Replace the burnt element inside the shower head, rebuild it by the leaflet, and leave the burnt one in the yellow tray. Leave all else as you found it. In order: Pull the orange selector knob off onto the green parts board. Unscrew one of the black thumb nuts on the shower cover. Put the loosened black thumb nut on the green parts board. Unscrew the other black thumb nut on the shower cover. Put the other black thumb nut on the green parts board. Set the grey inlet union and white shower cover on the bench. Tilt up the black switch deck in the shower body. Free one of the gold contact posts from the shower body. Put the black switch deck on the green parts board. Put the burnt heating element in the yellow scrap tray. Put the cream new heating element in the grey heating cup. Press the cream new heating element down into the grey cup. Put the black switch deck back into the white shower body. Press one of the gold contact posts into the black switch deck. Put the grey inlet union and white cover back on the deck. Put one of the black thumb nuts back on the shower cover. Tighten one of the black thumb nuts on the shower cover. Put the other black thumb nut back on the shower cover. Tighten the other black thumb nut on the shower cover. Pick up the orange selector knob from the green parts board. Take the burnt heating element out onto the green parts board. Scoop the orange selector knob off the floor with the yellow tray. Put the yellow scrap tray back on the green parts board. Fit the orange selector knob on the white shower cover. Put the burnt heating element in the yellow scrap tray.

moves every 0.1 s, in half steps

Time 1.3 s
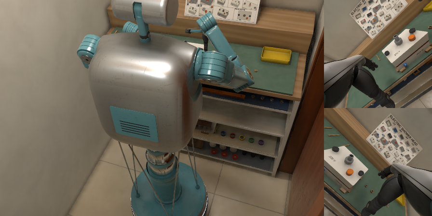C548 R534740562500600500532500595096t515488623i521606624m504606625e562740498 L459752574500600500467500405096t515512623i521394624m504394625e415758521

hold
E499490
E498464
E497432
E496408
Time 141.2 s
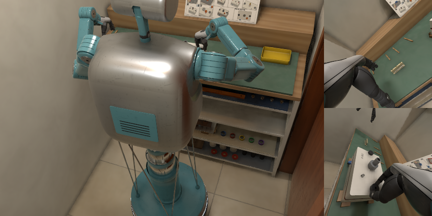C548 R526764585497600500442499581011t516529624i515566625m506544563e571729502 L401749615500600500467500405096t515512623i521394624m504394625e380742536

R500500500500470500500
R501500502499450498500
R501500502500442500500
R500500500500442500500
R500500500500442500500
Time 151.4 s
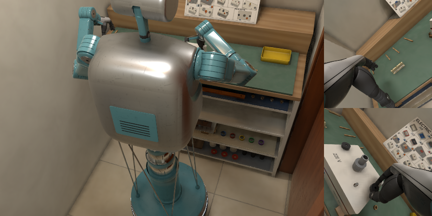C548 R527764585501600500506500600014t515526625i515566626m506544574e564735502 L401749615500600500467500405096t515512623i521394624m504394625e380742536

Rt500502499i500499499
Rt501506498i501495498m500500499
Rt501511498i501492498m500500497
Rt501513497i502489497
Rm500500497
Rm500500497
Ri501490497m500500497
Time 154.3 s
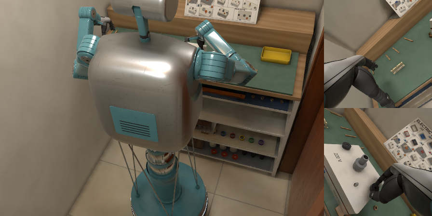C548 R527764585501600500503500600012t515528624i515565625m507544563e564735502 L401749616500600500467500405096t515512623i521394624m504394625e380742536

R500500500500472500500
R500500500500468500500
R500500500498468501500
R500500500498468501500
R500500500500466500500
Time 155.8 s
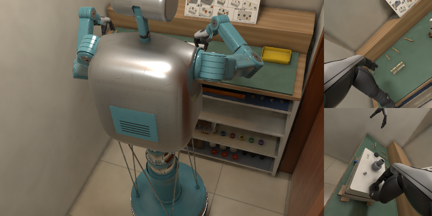C548 R527764585501600500426501567011t516528624i515565625m507545563e571727505 L401750616500600500467500405096t515512623i521394624m504394625e380742536

R500500500500468500500
R502498499500474500500
hold
hold
R500500500
hold
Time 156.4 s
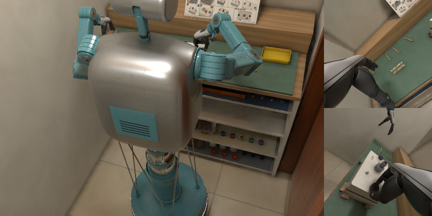C548 R527764585501600500417500556012t515528624i515565625m507545562e570725507 L401750616500600500467500405096t515512623i521394624m504394625e380742536

R500500500500496500500
R500500500500480500500
R500500500497462499500
R500500500497454499500
R502500499500452500500
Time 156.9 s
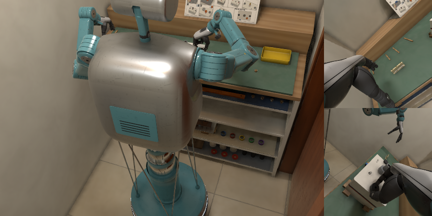C548 R526764585501600499405501532012t515528624i515565625m507545562e567722511 L401750616500600500467500405096t515512623i521394624m504394625e380742536

R502498499500452500500
R500498500500454500500
R500500500500470500500
hold
hold
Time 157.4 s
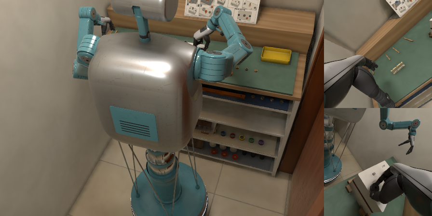C548 R526764585500600500400500506012t515529624i515566625m507545562e561718518 L401750616500600500467500405096t515512623i521394624m504394625e380742536

hold
R500500500500500500500t500505499i501494499
Rt501500500i500500501
Rt500499500i500501500
Rt500498500i500501500
Rt500498500i500502499
Rt500498500i500502500
Rt500498500i500502500
Rm500499503
Rt500498500m500498507
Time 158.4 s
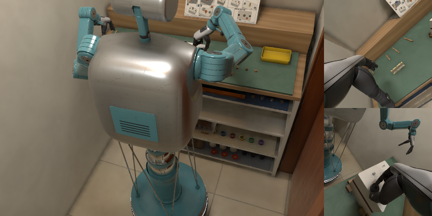C548 R526764585500600500400500506017t515525624i515570626m507545563e561718518 L401750615500600500467500405096t515512623i521394624m504394625e380742536

Rm500498508
Rm500499507
Rm500500502
Rm500500502
Rm499500502
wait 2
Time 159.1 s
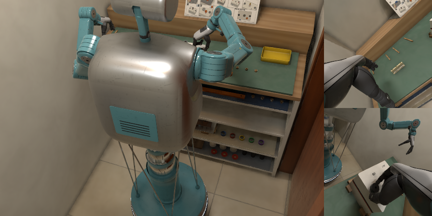C548 R526764585500600500400500506018t515524624i515570626m506543573e561718518 L401749616500600500467500405096t515512623i521394624m504394625e380742536

Rm500501502
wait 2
R500500500500510500500
R500500500500530500500
R502500499500546500500
R502500499500552500500
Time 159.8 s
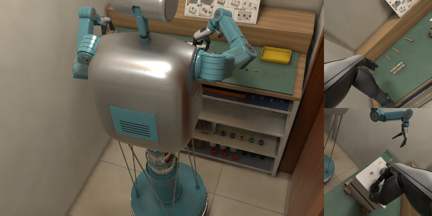C548 R527764585501600500404501529018t515524624i515570626m506543574e565721514 L401749615500600500467500405096t515512623i521394624m504394625e380742536

R500500500500556500500
R499500498501560502500
R499500498503562501500
R500500500502564499500
R498500501500564500500
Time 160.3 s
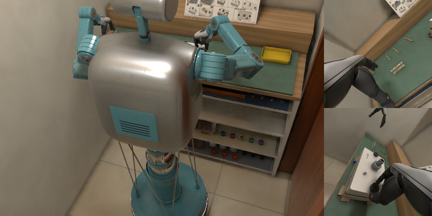C548 R527764585501600500433501574018t515524624i515570626m506543574e571727504 L401749615500600500467500405096t515512623i521394624m504394625e380742536

R498502501501562502500
R500500500501562502500
R500500500500562500500
R498500501500562500500
R498500501500562500500
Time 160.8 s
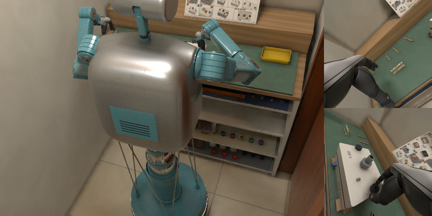C548 R526764585500600500482500598018t515524624i515570626m506543574e568732501 L401750616500600500467500405096t515512623i521394624m504394625e380742536

R500500500500562500500
R500500500500564500500
R500500500502564499500
R500500500501564497500
R500500500499564498500
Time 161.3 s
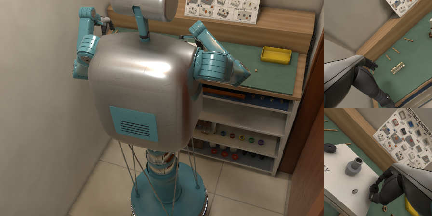C548 R527764585501600501539499592018t515524624i515570626m506543574e558737504 L401749615500600500467500405096t515512623i521394624m504394625e380742536

R499502498500554500500
R497500499500530500500
hold
R500500500
hold
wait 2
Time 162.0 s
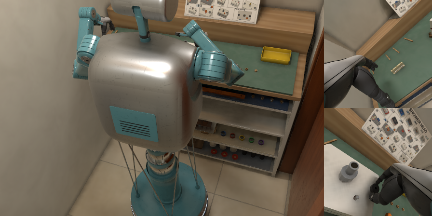C548 R526764585501600500555499583018t515524624i515570626m506543574e552738506 L401749615500600500467500405096t515512623i521394624m504394625e380742536

hold
Rt500504501i500494500
hold
Rt500504500i500494500
Rt500506500i500496500
Rt501505499i501495499
Rt501508498i502491498m500500497
Rt501511496i502488496
Rt501511497m500500497
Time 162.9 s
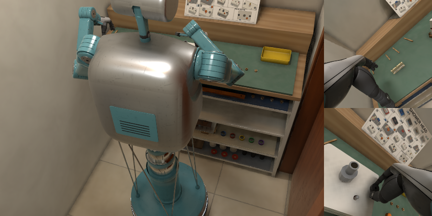C548 R527764585501600500555499583011t515527624i516565626m506544572e552738506 L401750616500600500467500405096t515512623i521394624m504394625e380742536

R500500500t501512497i501487496m500500497
Rm500500497
Rm500500497
hold
Ri502488497m500500497
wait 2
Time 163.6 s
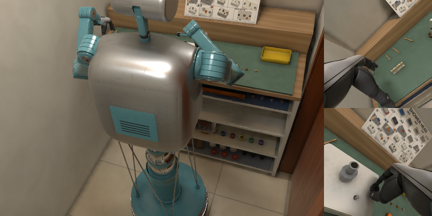C548 R527764585501600500555499583011t515528624i515564626m506544566e552738506 L401749616500600500467500405096t515512623i521394624m504394625e380742536

Rm500500497
hold
hold
Rm500501498
hold
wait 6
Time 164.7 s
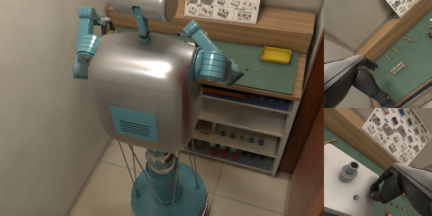C548 R527764585501600500555499583012t515528624i515564626m506545562e552738506 L401750616500600500467500405096t515512623i521394624m504394625e380742536

R500500500500486500500
R500500500500456500500
R502500499500432500500
R502500499500426500500
R502500499500430500500
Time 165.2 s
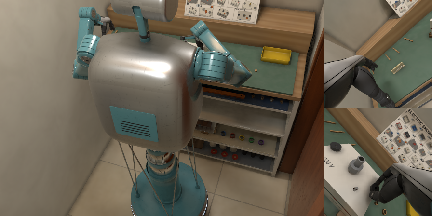C548 R527764585501600500518499598012t516528624i515565626m506545562e561737502 L401749615500600500467500405096t515512623i521394624m504394625e380742536

R500500500498434501500
R502500499498434501500
R502500499498438501500
R502500499501442502500
R503500501501444502500
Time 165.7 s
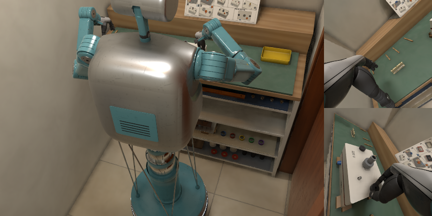C548 R526764585501600500463500593012t516528624i515565626m506545562e569732501 L401750616500600500467500405096t515512623i521394624m504394625e380742536

R503500501498444501500
R503500501497442499500
R500500500500438500500t499511497
R502500499500434500500
R502500499498434501500
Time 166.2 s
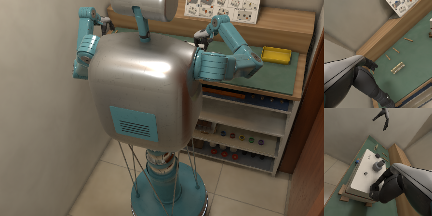C548 R526764585500600501420500560011t516528624i515565626m506545562e570726506 L401750615500600500467500405096t515512623i521394624m504394625e380742536

R500500500497438499500
R500500500499444498500
R500500500500446500500
R501500502500448500500
R501498502500462500500
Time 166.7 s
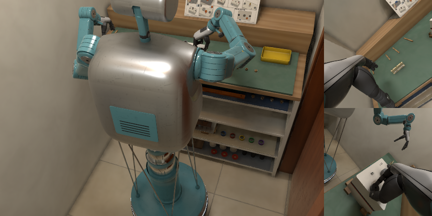C548 R526764585500600500401500514011t516528624i515565626m506545562e563720516 L401749615500600500467500405096t515512623i521394624m504394625e380742536

hold
R500500500499496498500
hold
Rt498511497i502487496
R500500500500500500500
